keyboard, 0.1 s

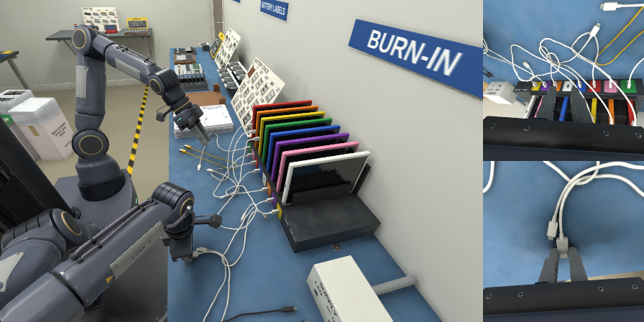R -140 591 307, 0 100 0, 17 0 -98, 15. L -116 433 630, 54 80 -25, 19 18 97, 22. Base. Camera 607, 1 64 77, 100 -1 0

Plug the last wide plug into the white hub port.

R> r4 e1 x3
